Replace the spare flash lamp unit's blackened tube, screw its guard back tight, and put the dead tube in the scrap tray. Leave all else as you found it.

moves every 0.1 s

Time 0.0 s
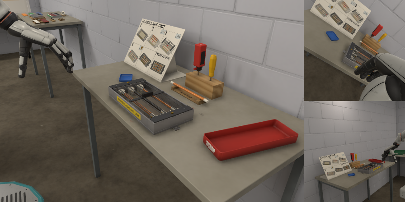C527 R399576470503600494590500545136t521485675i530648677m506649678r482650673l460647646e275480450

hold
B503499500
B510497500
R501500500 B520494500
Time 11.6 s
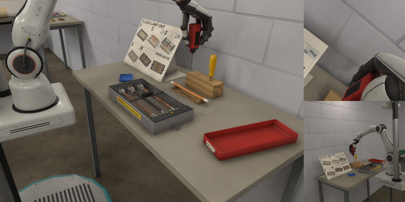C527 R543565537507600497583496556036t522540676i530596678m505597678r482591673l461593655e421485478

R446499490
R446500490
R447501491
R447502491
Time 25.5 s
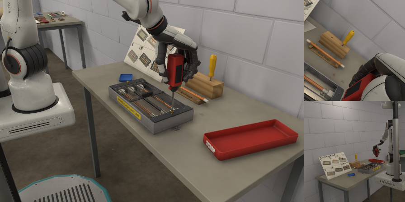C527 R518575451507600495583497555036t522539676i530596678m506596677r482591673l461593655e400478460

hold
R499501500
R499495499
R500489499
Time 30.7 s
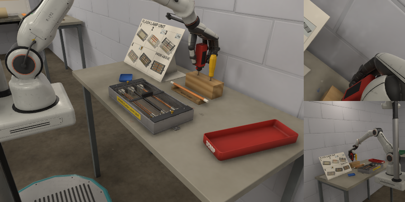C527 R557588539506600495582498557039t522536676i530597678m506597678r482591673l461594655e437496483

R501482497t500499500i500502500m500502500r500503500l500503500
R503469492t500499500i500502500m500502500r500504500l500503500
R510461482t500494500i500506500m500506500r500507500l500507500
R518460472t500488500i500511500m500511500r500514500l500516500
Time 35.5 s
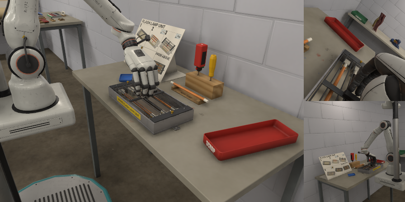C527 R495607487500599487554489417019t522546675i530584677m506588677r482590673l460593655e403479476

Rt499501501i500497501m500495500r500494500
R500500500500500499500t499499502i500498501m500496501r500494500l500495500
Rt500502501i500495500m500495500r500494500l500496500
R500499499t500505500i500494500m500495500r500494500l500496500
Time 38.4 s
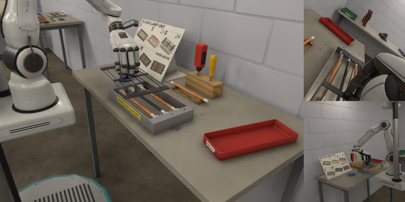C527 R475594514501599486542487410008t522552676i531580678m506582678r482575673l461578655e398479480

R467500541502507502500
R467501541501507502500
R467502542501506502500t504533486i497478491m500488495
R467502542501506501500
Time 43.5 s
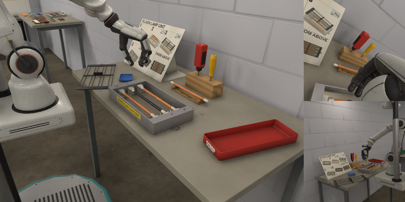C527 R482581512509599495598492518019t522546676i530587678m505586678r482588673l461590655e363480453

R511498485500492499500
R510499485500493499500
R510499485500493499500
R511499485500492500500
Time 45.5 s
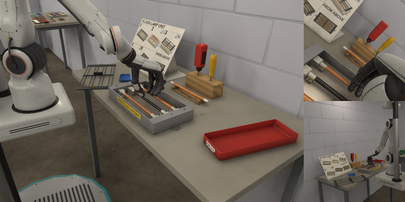C527 R493607487511599500580491559019t522546676i530587678m505586678r482588673l461590655e390477465

hold
R500500500
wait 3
R500510501
R500519501
R500520501
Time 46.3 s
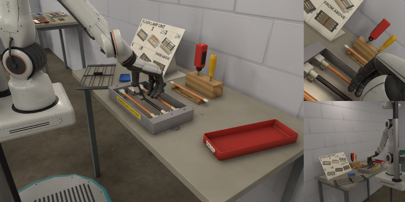C527 R493611487510599500580492559019t522546676i530587678m505586678r482588673l461590655e394477465

R500515500
R500508499
hold
R500499500
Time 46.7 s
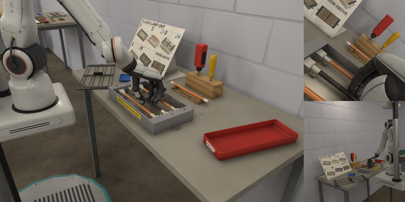C527 R494615487510599500580492559019t522546676i530587678m505586678r482588673l461590655e398478464

hold
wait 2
R499499500t500504501i500495500m500494500r500494500l500496500
R499499500500500499500
R499499500t500505500i500494500m500494500r500494499l500496500
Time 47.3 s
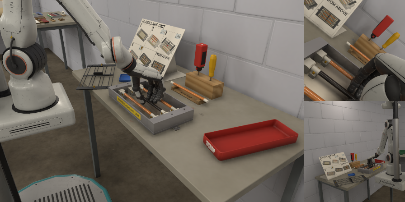C527 R494615487511599500580491559012t522550677i530583678m505582679r482583673l461587655e398478464

Rt500506500i500494500m500494500r500494499l500496500
Rt500502499i500498499m500498499r500494500l500495500
Rt501514495i499492497m501495497l500493500
R499500499t502528489i499486494m501492495r500497499
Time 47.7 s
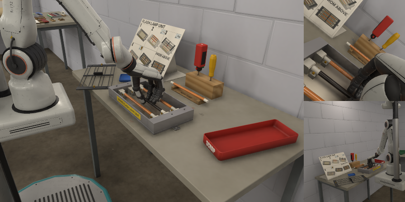C527 R494615487512599500580491559008t522551677i530582678m506580678r482578673l461580655e398478464

Rt504537484i499480492m501489495r501494498
hold
Ri498480492r501494498
Rm500489495
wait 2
R499495499
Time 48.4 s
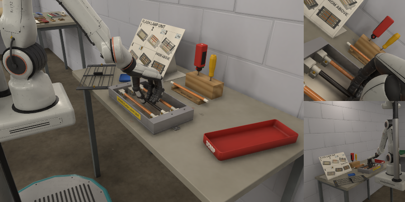C527 R494615487512599500580491560007t522553676i529581678m505580678r482578673l461578655e398478464

R499489499
R499478499
R501470499500502501500
R514466492500509501500
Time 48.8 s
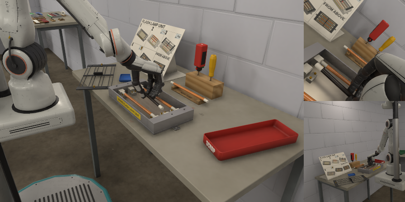C527 R494607487511599500581491559006t523553676i529582678m505579678r483575672l461578655e390477465

R527467483500516501500
R534475479500520501500t502534486i499478491
R535482478500521501500
R532487480500519501500
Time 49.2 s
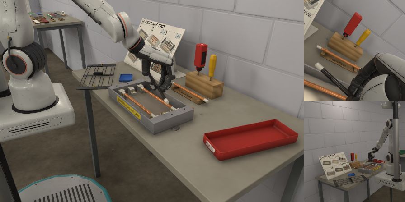C527 R507596479509600498594493534006t523554676i529582678m505579678r483575672l461578655e389477465

R528489482499517500500
R524491484499515499500
R522492485499514499500
R523491485499514499500
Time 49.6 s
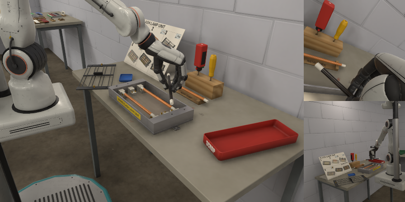C527 R518592471507600496599493511006t523554676i529582678m505579678r483575672l461578655e394477465

R522490486499513500500
R522490486499513500500t501533486r500496498
R522490485499513500500
R523490484499514500500
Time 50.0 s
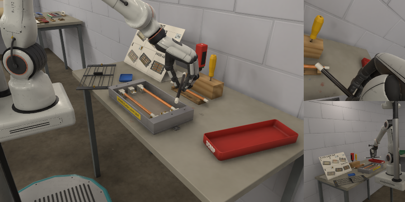C527 R528587465505600495599494491006t523553676i529582678m505579678r482575672l461578655e400478465

R526491482499517500500
R529492480499519500500
R534501477499521500500
R538513474499523500500
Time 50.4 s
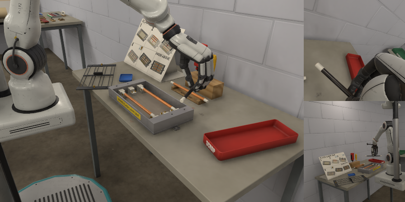C527 R541585456503600495593496463006t523553676i529582678m505579678r482575672l461578655e411481465

R541525472499525501500
R542531472499526501500t500533486
R543530472499525500500
R544524472498523500500
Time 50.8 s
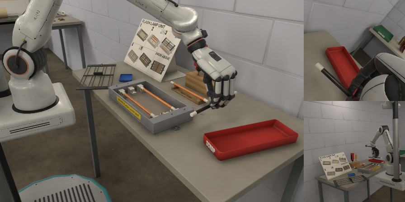C527 R560597445498600496573498432006t523553676i529582678m505579678r482575672l461578655e435492464

R542517472498522500500
R537512475498519499500
R534508477498516499500
R530506480499514500500
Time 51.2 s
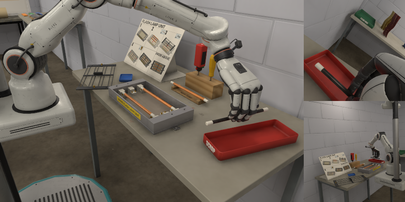C527 R577602433496600496550498413006t523553676i529582678m505579678r482575672l461578655e455511463

R526505483499512500500
R518503488499508499500t499533486
hold
R500498499
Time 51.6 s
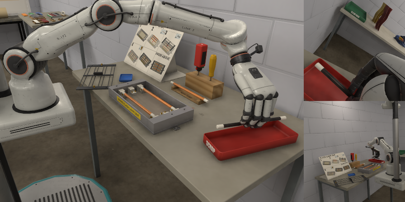C527 R586604428495600496538498408006t523553676i529582678m505579678r482575672l461578655e464525462

R499498501
hold
hold
hold
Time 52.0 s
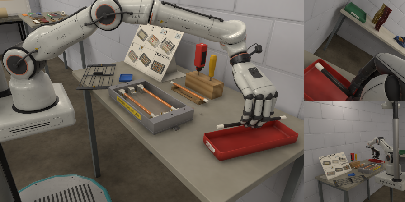C527 R586604428496600495539497408006t522553676i529582678m505579678r482575672l461578655e464524462

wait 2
R498498500t498533486
hold
R498498501
R498498501
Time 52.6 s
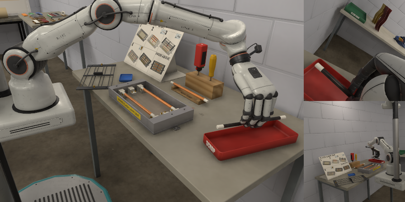C527 R585604428496600495539497408006t522553676i529582678m505579678r482575672l461578655e464524462

hold
R498500500
R497511499501497500500
R496522498501494499500
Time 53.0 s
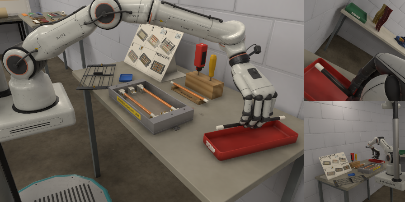C527 R585606428496600496541498409006t522553676i529582678m505579678r482575672l461578655e463523461

R496526498501494499500
R498523500t497532487i500477491
R499517501
R498512501
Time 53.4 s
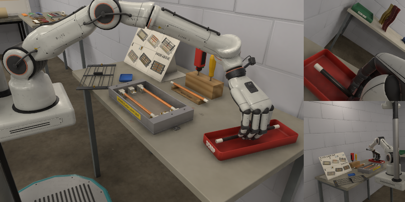C527 R584616428496600497545499411006t522553676i530581678m505579678r482576672l461578655e464524460

R498505500t497533486i498479491
R499500500
hold
hold
hold
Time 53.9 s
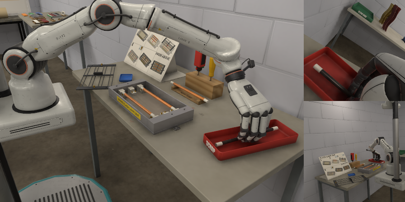C527 R584618427497600497545498411006t521553676i529581678m505579678r482576672l461578655e464524460

Rt498517494i500489496m501495498r501498499
R499495501t501500500i500499500m500499500r500499500
R499483500t500499500i500501500m500501500r500501500l500501500
R499470501t500499500i500502500m500502500r500502500l500502500
R497457505500497499500t499499499i500502499m500503499r500503500l500503500
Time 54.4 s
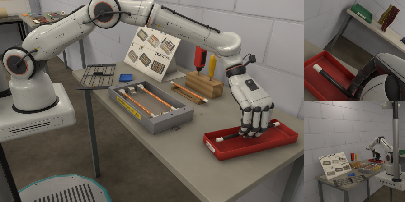C527 R585611428497600497545498411011t522550677i530583678m505581678r482577672l461579655e463522461

R494453512499493499500t499498500i500503500m500503500r500503500l500504500
R490459525499487498500t499494500i500506500m500506500r500510500l500510500
R485470538499481496500t500496500i500504500l500510500
R481475546499477495500i500501500
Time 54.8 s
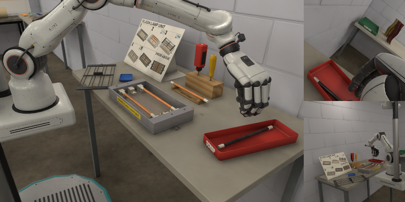C527 R581595438502600495561495421021t521545677i530588678m505587678r482586672l461589655e452506463

R480475549499475495500
R480475550499475495500
R480475550499474495500
R480475550499474495500
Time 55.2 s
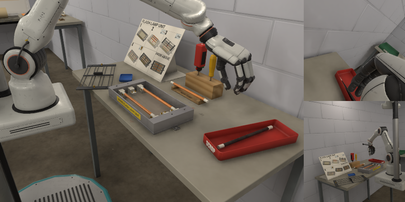C527 R573584459512599494586487450021t522545676i530587678m505588678r482588672l461591655e435492467

R481476549500474495500
R483479544500476496500
R486482536500480497500
R487484533501482497500
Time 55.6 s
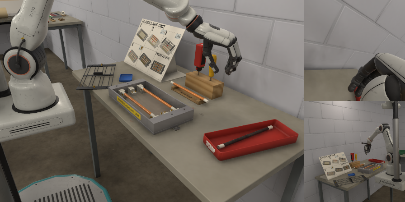C527 R566575478520598497596479483021t522545676i530587678m505588678r482588672l461591655e423485468

R487488529501484497500
R487494525501486497500
R487497523501487498500
R488497522501487498500
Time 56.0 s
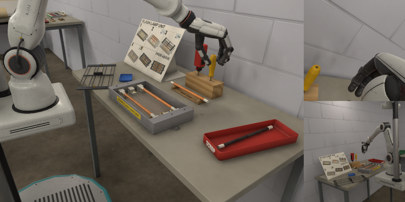C527 R560572490525597502597475505021t522545676i530587678m505588678r482588672l461591655e417483468

R488502521501488498500
R489509517500490498500
R489514515500490499500
R489515514501491499500
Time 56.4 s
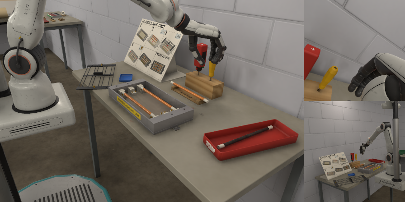C527 R555575498527596505594472521021t522545676i530587678m505588678r482588672l461591655e415482468

R489515513501491498500
R488517514500490498500
R487519515500490498500
R485522516500489498500
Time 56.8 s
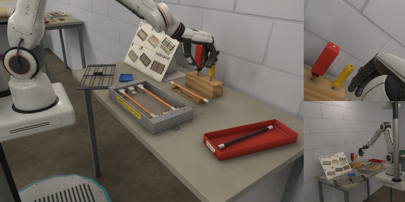C527 R550583505529595509589470534021t522545676i530587678m505588678r482588672l461591655e416482469

R485521515500489498500
R483527518500488498500
R480538522500486497500
R483540520500488498500
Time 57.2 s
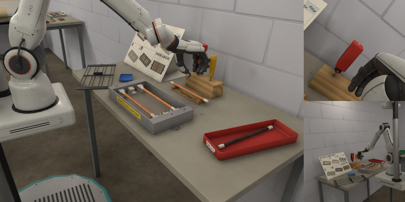C527 R543595513531594513580467550021t522545676i530587678m505588678r482588672l461591655e421484470

R490535511500492499500
R495522504
R498509500
hold
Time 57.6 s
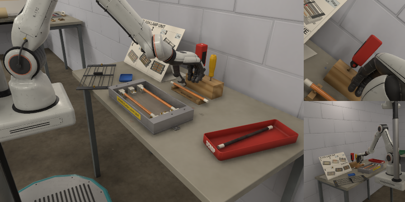C527 R540606516531594515576466556021t522545676i530587678m505588678r482588672l461591655e427487470

hold
hold
hold
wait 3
R500508498t500498501i500502500m500502500r500502500l500502500
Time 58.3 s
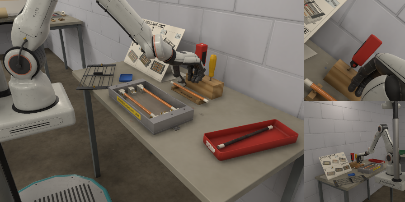C527 R540606516531594515576466556021t522545676i530587678m505588678r482588672l461591655e427487470

R501516498500500499500
R501520498t500498500r500502500
R501519499
R500515499
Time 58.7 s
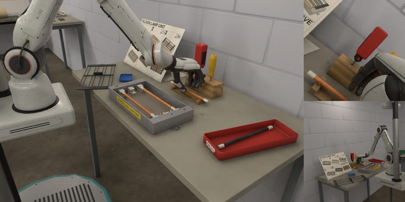C527 R541614516531594515576466556025t521543677i530589678m505589678r482590672l461593655e432490471

R499510499
R498505499
hold
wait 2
Rt500504501i500494500m500494500r500495500l500495500
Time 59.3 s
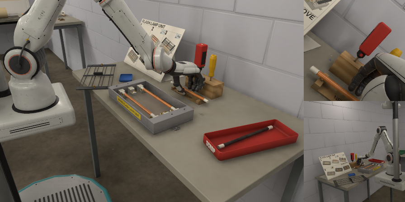C527 R541617515531594515576466556024t521544676i530589678m505590678r482590672l461593655e434492471

R499500500
Rt500504500i500494499m500494499r500495500l500495500
Rt500506500i500494500m500494500r500495500l500495500
Ri500495500m500494500r500495500l500495500
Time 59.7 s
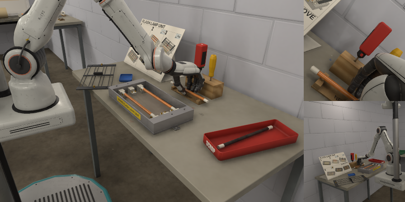C527 R541617516531594515576466556012t522549677i530582678m505582678r482584673l461587655e434492471

Rt500505500i500501500m500495500r500495500l500495500
Rt500508497i500495498m501498498r500493500l500493500
Rt502522492i499488496m501495497
Rt504534486i499481493m501491495
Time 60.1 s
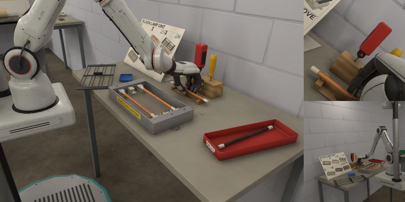C527 R541617516531594515576466556008t522551677i530581678m506580678r482578673l460579655e434492471

Rt504536484i499480492m500490495r501494498
Ri499479492m500489495
Rt503535485r501493497l500499500
Rm501489495
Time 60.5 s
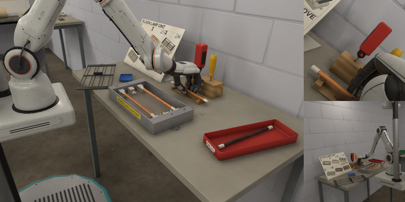C527 R541617516532594515575466556006t522553676i531581678m505580678r482578673l460578655e434492471

R499498500i498479491
R499492499
R498484499
R497473498
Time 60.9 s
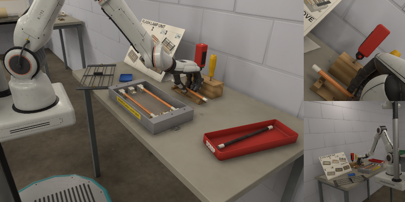C527 R541614515532594515575465556006t523553676i531581678m505579678r482576672l460577655e432490471

R493468497500500501500
R479474488498500503500
R465485479496500505500
R459493476496499505500
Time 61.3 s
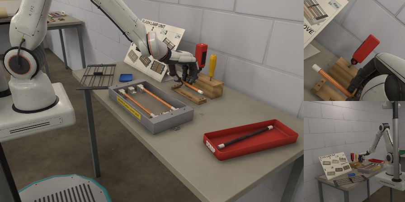C527 R533603510528595513577470556006t523553676i531581678m505579678r482576672l460577655e419484468

R457497476496499506500
R457500476496499507500
R456500476496499507500
R456500475495499507500
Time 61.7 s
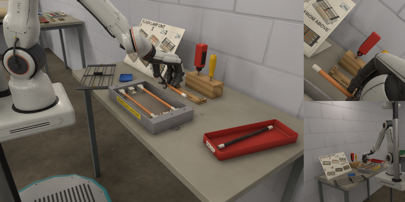C527 R514603499521597508578479559006t523553676i531581678m505579678r482576672l460577655e404479466

R457501475495499507500
R459504477496499507500
R463507479496499507500
R475513486
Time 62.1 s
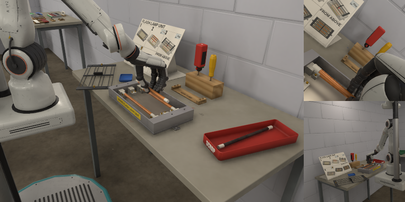C527 R496604489513599502579488560006t523553676i531581678m505579678r482575672l460577655e390477465

R490517495
R497513499
R499504499499500502500
hold
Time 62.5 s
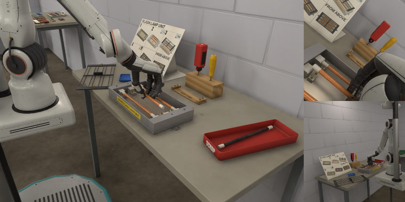C527 R493609487511599501579491561006t523553676i531581678m505579678r482575672l460577655e392477465

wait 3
R500500500t501535485i498478491m501491496
hold
R500500500
R500500500
hold
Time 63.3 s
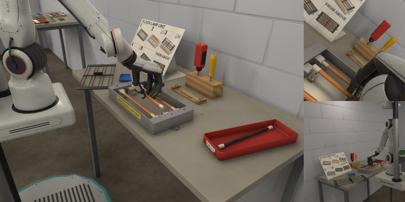C527 R493609487510599500579492561006t523553676i531581678m506579678r482575672l460577655e393477465

hold
R501503499501497500500
R503506498501496500500
R503507498
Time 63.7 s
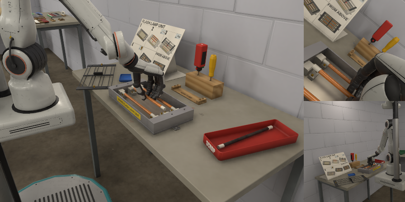C527 R494611487510599501577491563006t523553676i531581678m506579678r482575672l460577655e396477464

R501507499500499500500
R499507500
R500506500
R499504500
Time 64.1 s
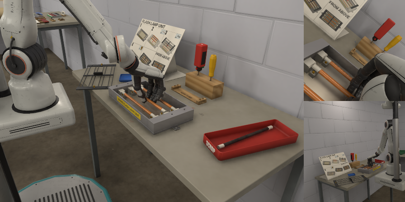C527 R494614487510599502576491564006t523553676i531581678m506579678r482575672l460577655e399478464

hold
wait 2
R500499499t500518494i499489496m500495498r501498499
Rt501500500i500499500m500499500r500499500
Rt500499500i500501500m500501500r500501500l500501500
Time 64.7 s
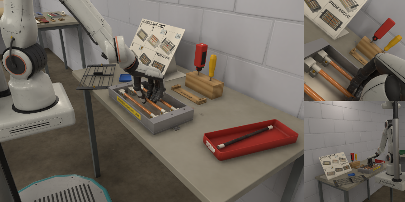C527 R494614487510599502576491564008t523551677i531582678m506579678r482576672l460577655e400478464

R500500500t500499500i500502500m500502500r500502500l500502500
Rt499499499i500502499m500503499r500503500l500503500
R500500500t499498500i500503500m500503500r500503500l500504500
R500500500t499498500i500502500m500502500
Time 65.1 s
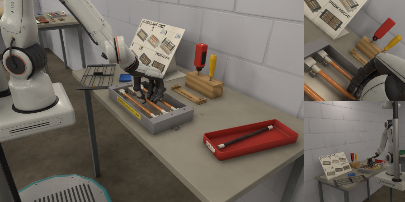C527 R494614487510599502576491564013t523549676i531584678m506582678r482578672l461580655e400478464

R500501500t500499500i500501500
R500501500i500499500m500501500r500505500l500505500
R500501500t499501500i499499500r500505500l500506500
hold
